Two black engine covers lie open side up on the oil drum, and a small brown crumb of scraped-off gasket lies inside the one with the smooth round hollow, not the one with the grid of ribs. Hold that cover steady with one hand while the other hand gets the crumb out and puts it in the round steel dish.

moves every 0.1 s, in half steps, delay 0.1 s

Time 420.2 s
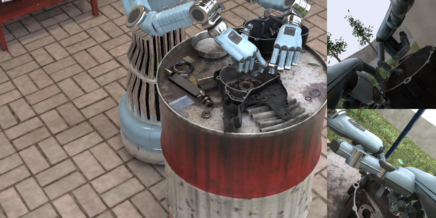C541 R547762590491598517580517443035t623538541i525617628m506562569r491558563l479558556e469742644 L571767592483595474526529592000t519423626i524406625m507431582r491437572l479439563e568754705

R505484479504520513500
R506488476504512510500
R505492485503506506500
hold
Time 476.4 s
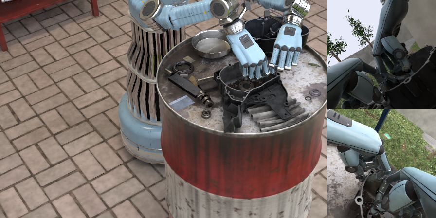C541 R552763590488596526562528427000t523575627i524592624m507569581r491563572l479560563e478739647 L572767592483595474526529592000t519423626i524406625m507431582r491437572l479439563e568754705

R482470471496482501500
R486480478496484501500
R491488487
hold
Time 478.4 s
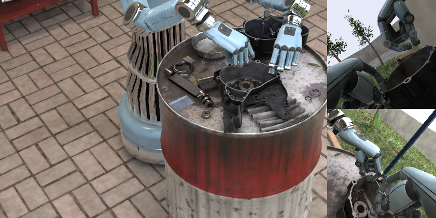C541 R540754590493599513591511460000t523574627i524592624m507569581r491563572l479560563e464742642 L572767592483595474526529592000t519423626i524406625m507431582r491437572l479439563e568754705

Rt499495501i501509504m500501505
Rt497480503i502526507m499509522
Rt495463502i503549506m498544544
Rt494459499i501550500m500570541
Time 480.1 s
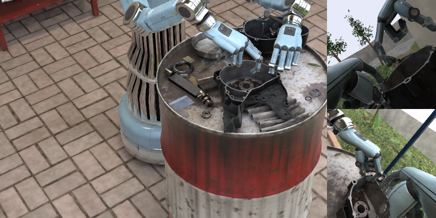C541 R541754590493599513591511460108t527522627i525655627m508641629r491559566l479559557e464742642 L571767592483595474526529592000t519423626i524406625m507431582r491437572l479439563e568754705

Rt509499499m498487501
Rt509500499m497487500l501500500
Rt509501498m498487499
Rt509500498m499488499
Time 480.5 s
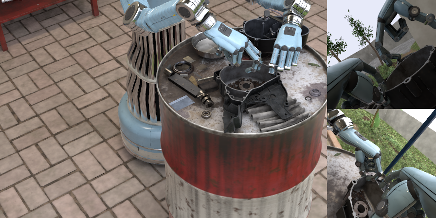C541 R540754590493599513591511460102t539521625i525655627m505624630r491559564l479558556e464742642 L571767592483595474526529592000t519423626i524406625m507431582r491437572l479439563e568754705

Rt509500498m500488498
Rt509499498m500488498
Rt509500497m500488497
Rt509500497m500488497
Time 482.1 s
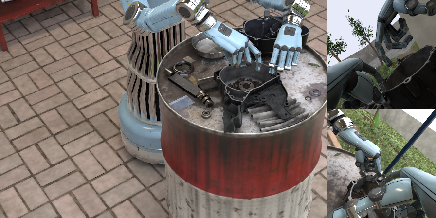C541 R541754590493599513591511460078t583519606i525655627m505571607r491559564l479558556e464742642 L571767592483595474526529592000t519423626i524406625m507431582r491437572l479439563e568754705

Rt507501494m500493492
Rt507499493m500495493
Rt507501494m500494492
Rt507501494m500495492
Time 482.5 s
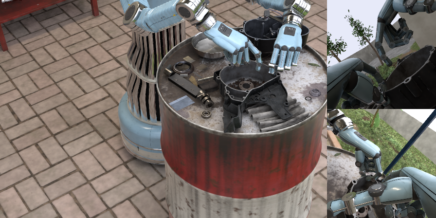C541 R541754590493599513591511460075t591519599i525655627m505565598r491559564l479558556e464742642 L571767592483595474526529592000t519423626i524406625m507431582r491437572l479439563e568754705

Rt507501494m500495492
Rt506501494m500496492
Rt506499493m500496492
Rt505498492m500496492
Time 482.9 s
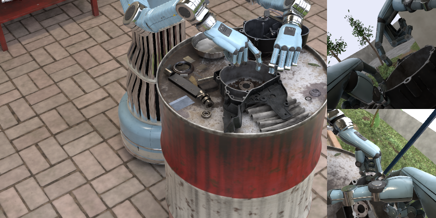C541 R541754590493599513591511460066t599525593i525655627m506559588r491559564l479558556e464742642 L571767592483595474526529592000t519423626i524406625m507431582r491437572l479439563e568754705

Rt505498492m500497492
Rt505498492m500498493
Rt505500492m500500494
Rt505502492m500501495
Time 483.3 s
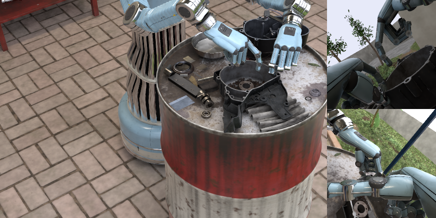C541 R541754590493599513591511460066t606524583i525655627m506556579r491559564l479558556e464742642 L571767592483595474526529592000t519423626i524406625m507431582r491437572l479439563e568754705

Rt505502492m500502496
Rt505504493m500502497
Rt504504493m500502497
Rt504504493m500502497
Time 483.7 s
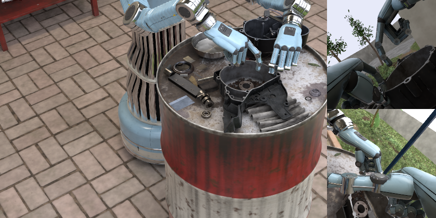C541 R541754590493599513591511460063t612528574i525655627m506559574r491559564l479558556e464742642 L571767592483595474526529592000t519423626i524406625m507431582r491437572l479439563e568754705

Rt504503492m500502497
Rt504502492m500502497
Rt504502492m500502497
Rt503502492
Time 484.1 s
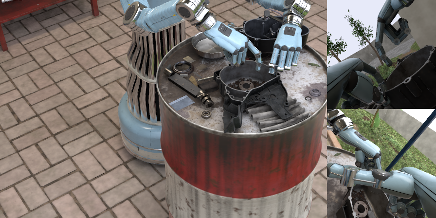C541 R541754590493599513591511460060t618532563i525655627m506562570r491559564l479558556e464742642 L571767592483595474526529592000t519423626i524406625m507431582r491437572l479439563e568754705

Rt503502492
Rt503502491
Rt503503492
Rt502503492
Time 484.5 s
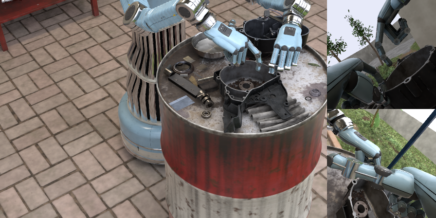C541 R541754590493599513591511460058t621534553i525655627m506562569r491559564l479558556e464742642 L571767592483595474526529592000t519423626i524406625m507431582r491437572l479439563e568754705

Rt502503492
Rt502502491
Rt501502492
R499500501500498500500
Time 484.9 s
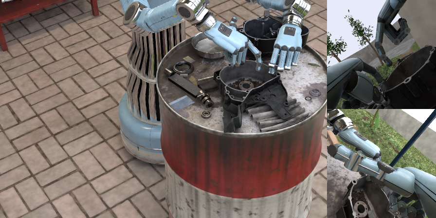C541 R540754590493599513591511460054t623538542i525655627m506562569r491559564l479558556e464742642 L571767592483595474526529592000t519423626i524406625m507431582r491437572l479439563e568754705

R497510503501488499500
R494518505501478499500
R493524507503472500500
R493526507503470500500
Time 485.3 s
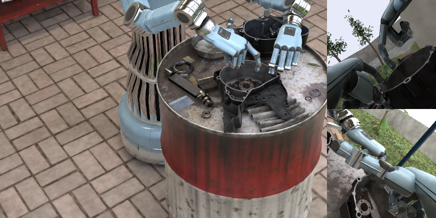C541 R539757591492599513596511474053t623540541i525655627m506562569r491559564l479558556e465742643 L571767592483595474526529592000t519423626i524406625m507431582r491437572l479439563e568754705

R492528510503470500500
R492530510503470500500
R494544514503470500500
R496562517501472499500
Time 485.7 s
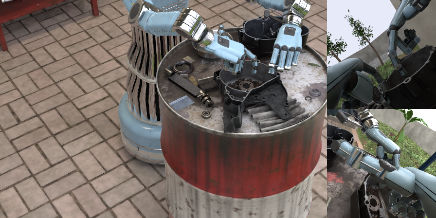C541 R538765593489599513599511497053t623540541i525655627m506562569r491559564l479558556e470741644 L571767592483595474526529592000t519423626i524406625m507431582r491437572l479439563e568754705

R494560514501482499500
R494546508
R497528506
R500514503500500500500
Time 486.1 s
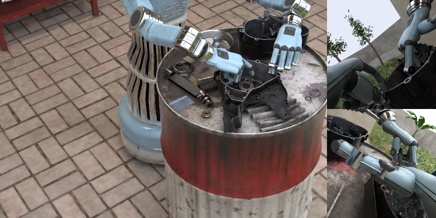C541 R537776595489599513599511505053t623540541i525655627m506562569r491559564l479558556e468748643 L571767592483595474526529592000t519423626i524406625m507431582r491437572l479439563e568754705

R499506501
R499506501
R500504500500502500500
R504500499500504500500
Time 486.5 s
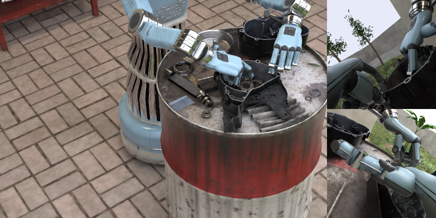C541 R537777595489599513599511505053t623540541i525655627m506562569r491559564l479558556e467749643 L571767592483595474526529592000t519423626i524406625m507431582r491437572l479439563e568754705

R504500499500506500500
R504500499499506501500
R504500499499506501500
R503500500499508499500
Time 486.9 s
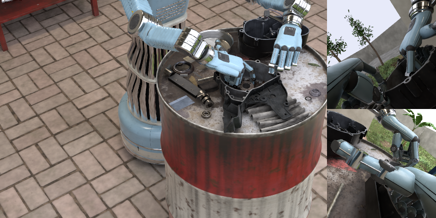C541 R538777595489599513599511500053t623540541i525655627m506562569r491559564l479558556e467750643 L571767592483595474526529592000t519423626i524406625m507431582r491437572l479439563e568754705

R501502501500510497500i501500500e476516494
R501500501500510497500
R504500502500508500500i500499500
R504500499499508501500
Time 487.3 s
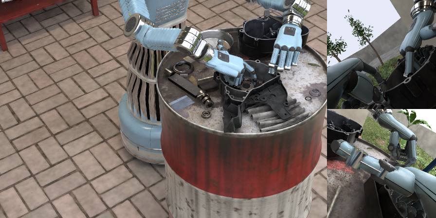C541 R539778595491599513599510493053t623540541i526655627m506562569r491559564l479558556e463753643 L571767592483595474526529592000t519423626i524406625m507431582r491437572l479439563e568754705

R503500500499510501500
R503500500500510500500i498500500
R501500499500508500500
R503500497i498501500
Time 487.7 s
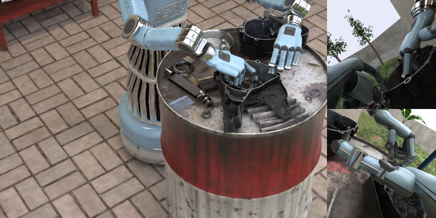C541 R540778594491599513598511487053t623540541i524655627m506562569r491559564l479558556e462755643 L571767592483595474526529592000t519423626i524406625m507431582r491437572l479439563e568754705

R503500497499504501500i500500501
R503498497499504501500
R500498497500504500500i501500500
R502500496500506500500
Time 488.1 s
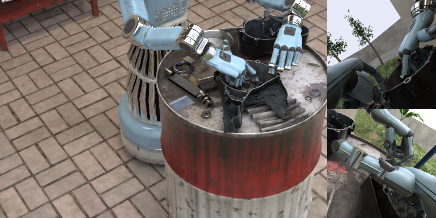C541 R540778594491599513598512484053t623540541i524655628m506562569r491559564l479558556e462755643 L571767592483595474526529592000t519423626i524406625m507431582r491437572l479439563e568754705

R502500496
R500500497500504500500
hold
hold
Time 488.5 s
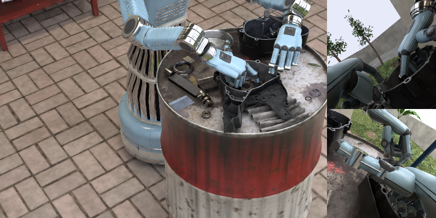C541 R540778593491599514597512481053t623540541i524656627m506562569r491559564l479558556e462755643 L571767592483595474526529592000t519423626i524406625m507431582r491437572l479439563e568754705

Ri500499500
hold
R500494500
R503474500500506503500
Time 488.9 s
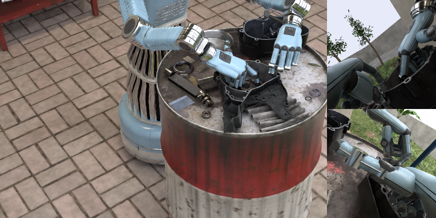C541 R540778593491599514597512481052t623540541i524655627m506562569r491559564l479558556e462755643 L571767592483595474526529592000t519423626i524406625m507431582r491437572l479439563e568754705

R506452500500514506500
R506446500500522508500
R504450502500526508500
R503456503500528508500
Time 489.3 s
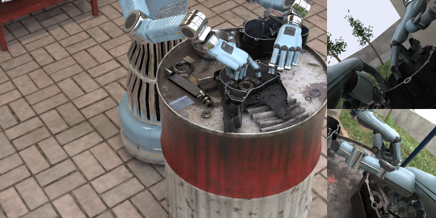C541 R541768593488598516593517466052t623540541i524655627m506562569r491559564l479558556e464748642 L572767592483595474526529592000t519423626i524406625m507431582r491437572l479439563e568754705

R504460504500530508500
R507468505501530510500
R508476506501530507500
R508480506501530507500
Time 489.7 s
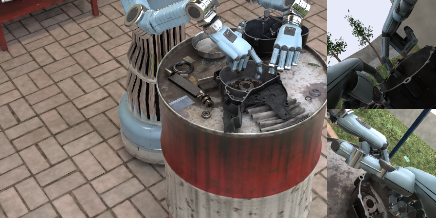C541 R542761594486597519581523446052t623540541i524655627m506562569r491559564l479558556e466744643 L572767592483595474526529592000t519423626i524406625m507431582r491437572l479439563e568754705

R508480506501530507500
R511480506501528507500
R511480506501528507500
R508480506501530507500
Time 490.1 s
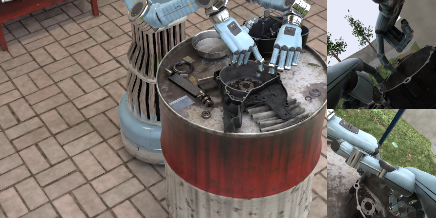C541 R544756595485596524566527430052t623540541i524655627m506562569r491559564l479558556e471739644 L571767592483595474526529592000t519423626i524406625m507431582r491437572l479439563e568754705

R508480506501528507500
R507482505501522507500
R504486504500516506500
R503492503500510503500
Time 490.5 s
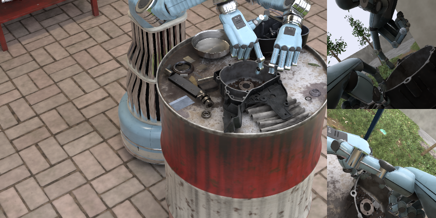C541 R546753596485595527551531420052t623540541i524655627m506562569r491559564l479558556e476734646 L572767592483595474526529592000t519423626i524406625m507431582r491437572l479439563e568754705

hold
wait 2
Rm499501507
Rm498501507
Rm499502507
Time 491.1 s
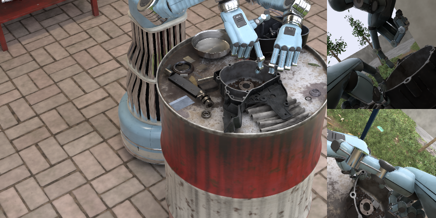C541 R546753596485595528549531419053t623540541i524655627m505562574r491559564l479558556e477734647 L571767592483595474526529592000t519423626i524406625m507431582r491437572l479439563e568754705

Rm500502507
Rm501502507
Rm501503507
Rm500503507
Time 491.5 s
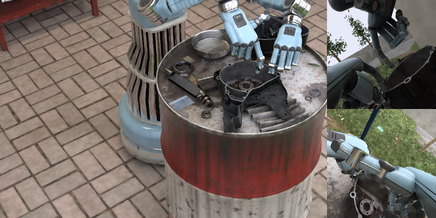C541 R546753596485595528549531419054t623540541i524655627m505564581r491559564l479558556e477734647 L571767592483595474526529592000t519423626i524406625m507431582r491437572l479439563e568754705

Rm500504507
Rm500504507
Rm500504507
Rm500505507
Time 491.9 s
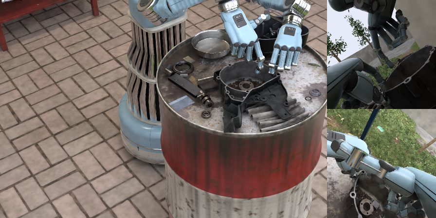C541 R546753596485595528549531419056t623540541i524655627m505569590r491559564l479558556e477734647 L571767592483595474526529592000t519423626i524406625m507431582r491437572l479439563e568754705

Rm500505507
Rm500503506
Rm500506507
Rm500506507
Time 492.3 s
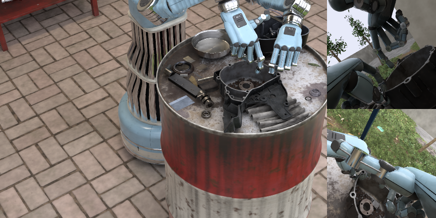C541 R546753596485595528549531419058t623540541i524655627m505574599r491559564l479558556e477734647 L571767592483595474526529592000t519423626i524406625m507431582r491437572l479439563e568754705

Rm500507507
Rm500507506
Rm500508506
Rm501508506
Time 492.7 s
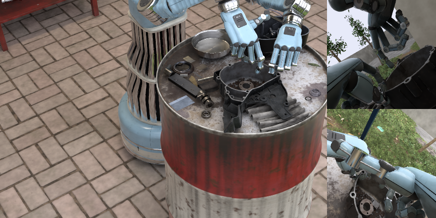C541 R546753596485595528549531419063t623540541i524655627m505583607r491559564l479558556e477734647 L571767592483595474526529592000t519423626i524406625m507431582r491437572l479439563e568754705

Rm501508506
Rm500509505
Rm500509505
Rm500510505
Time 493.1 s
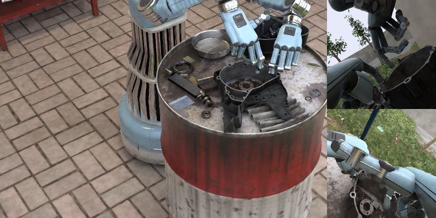C541 R546753596485595528549531419069t623540541i524655627m506595615r491559564l479558556e477734647 L571767592483595474526529592000t519423626i524406625m507431582r491437572l479439563e568754705

Rm500510504
Rm500510504
Rm500501503
Rm500511503
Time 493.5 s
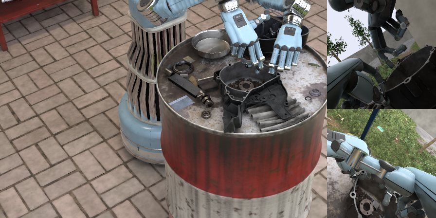C541 R546753596485595528549531419074t623540541i524655627m506606620r491559564l479558556e477734647 L571767592483595474526529592000t519423626i524406625m507431582r491437572l479439563e568754705

Rm500511503
Rm500511503
Rm500511502
Rm500512501
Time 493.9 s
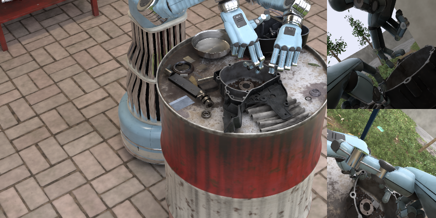C541 R546753596485595528549531419080t623540541i524655627m506616624r491559564l479558556e477734647 L571767592483595474526529592000t519423626i524406625m507431582r491437572l479439563e568754705

Rm500512501
Rm500512500
Rm500512500
Rm500512499
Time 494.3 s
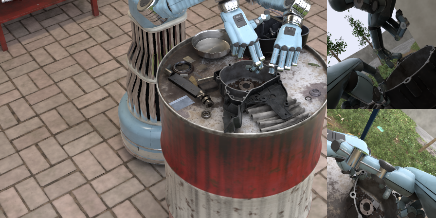C541 R546753596485595528549531419087t623540541i524655627m506631625r491559564l479558556e477734647 L571767592483595474526529592000t519423626i524406625m507431582r491437572l479439563e568754705

Rm500511499
Rm500509500
Rm500506501
Rm500504502
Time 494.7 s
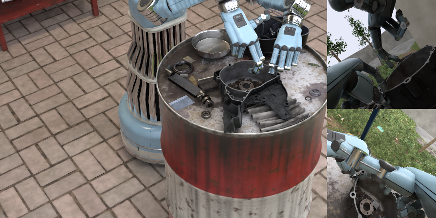C541 R546753596485595528549531419094t623540541i524655627m506645625r491559564l479558556e477734647 L571767592483595474526529592000t519423626i524406625m507431582r491437572l479439563e568754705

Rm500504501
Rm500505501
Rm500505501
Rm500505501
Rm500504501
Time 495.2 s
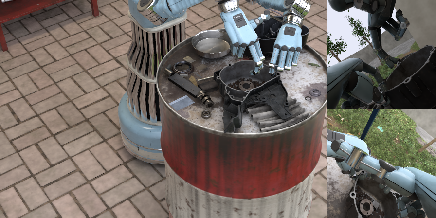C541 R546753596485595528549531419099t623540541i524655627m506654627r491559564l479558556e477734647 L571767592483595474526529592000t519423626i524406625m507431582r491437572l479439563e568754705

hold
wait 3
R496506501497490497500
R494512500496480493500
R492516500496474490500
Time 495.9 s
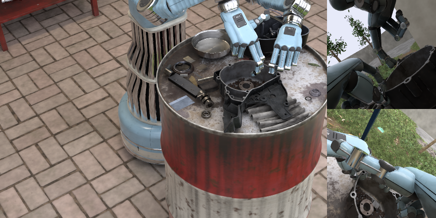C541 R546754596485596526554529421099t623540541i524655627m506656627r491559564l479558556e474737645 L571767592483595474526529592000t519423626i524406625m507431582r491437572l479439563e568754705

R493516501496472490500
R492518500496472490500
R492518500496472490500
R490516498496472490500
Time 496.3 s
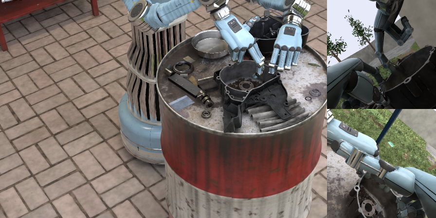C541 R544758595488598519573521436099t623540541i524655627m506655627r491559564l479558556e466744643 L571767592483595474526529592000t519423626i524406625m507431582r491437572l479439563e568754705

R492516500498472489500
R492518500498474489500
R492520500496474490500
R492524497495472488500
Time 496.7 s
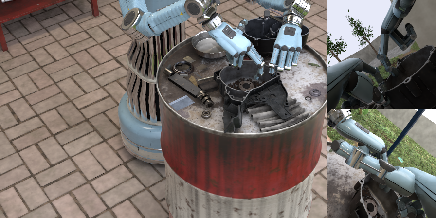C541 R543762595492599515585514450099t623540541i524655627m506655627r491559564l479558556e460750642 L571767592483595474526529592000t519423626i524406625m507431582r491437572l479439563e568754705

R492530494496472487500
R490538492498474486500
R492542494498476486500
R492546494499478487500
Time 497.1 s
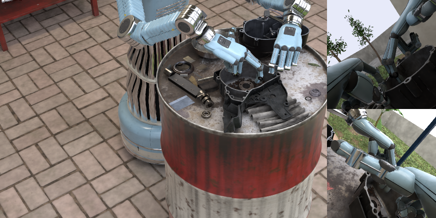C541 R541769593499599511595504469099t623540541i524655627m506655627r491559564l479558556e457757642 L571767592483595474526529592000t519423626i524406625m507431582r491437572l479439563e568754705

R492546497499482490500
R494542503500490494500
R496534504500496497500e484520503
R498518504
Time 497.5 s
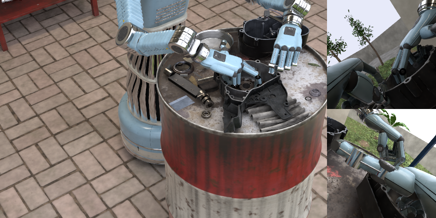C541 R540778593505599511598497479099t623540541i524655627m506655627r491559564l479558556e454763643 L571767592483595474526529592000t519423626i524406625m507431582r491437572l479439563e568754705

R499506501
hold
hold
R500500503
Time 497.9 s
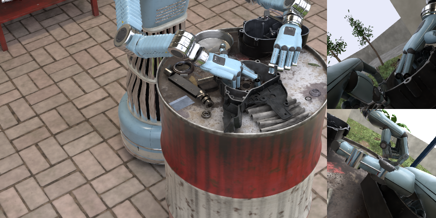C541 R540780593505599510598497480099t623540541i524655627m506655627r491559564l479558556e454764643 L571767592483595474526529592000t519423626i524406625m507431582r491437572l479439563e568754705

R498500504
hold
R499500501
R499502501
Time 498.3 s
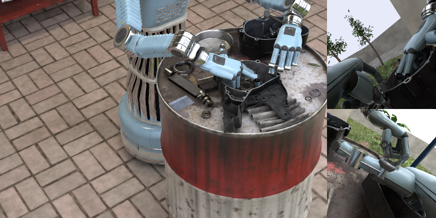C541 R540780594505599511598497480099t623540541i524655627m506655627r491559564l479558556e454764643 L571767592483595474526529592000t519423626i524406625m507431582r491437572l479439563e568754705

R499502501
R499502501m501500500
Rm501499500
hold
Rm501498500
Rm501497500
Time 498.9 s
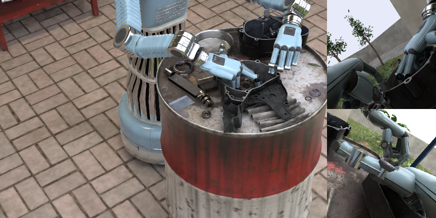C541 R540781594505599510598497480099t623540541i524655627m507656627r491559564l479558556e453764643 L571767592483595474526529592000t519423626i524406625m507431582r491437572l479439563e568754705

R499502501m500497501
R497502500500502497500
R496502501m499498502
R496504501500500497500m498499502
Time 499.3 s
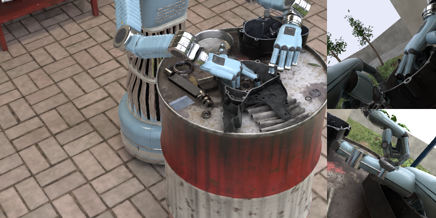C541 R540781594506599510598496479099t623540541i524655627m507655627r491559564l479558556e453765643 L571767592483595474526529592000t519423626i524406625m507431582r491437572l479439563e568754705

Rm498499502l502499500
R496504498l502498501
R496504498m499500501l503498501
R496504498500502500500m500501500l503498501
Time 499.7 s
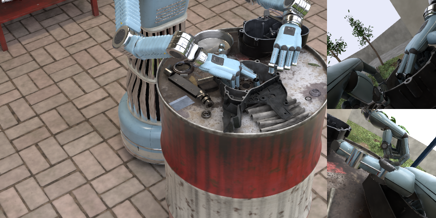C541 R540781594507599510598495480099t623540541i524655627m505655628r491559564l480558556e452765644 L571766592483595474526530592000t519423626i524406625m507431582r491437572l479439563e568754705

Rm502501499r499500499
Rl502498500
Rm503500498l501499500
Rm503498499l500499500
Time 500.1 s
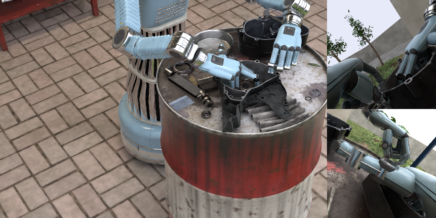C541 R540781594507599510598495480100t623540541i524655627m507657626r491558564l480557556e452766644 L571766592483595474526530592000t519423626i524406625m507431582r491437572l479439563e568754705

R500496497503500503500m502497500l499500501
R503488494504500507500i501500500m500497502l499501501
R503484494502500509500m497497503
R504482496502500509500m497500502l501501500
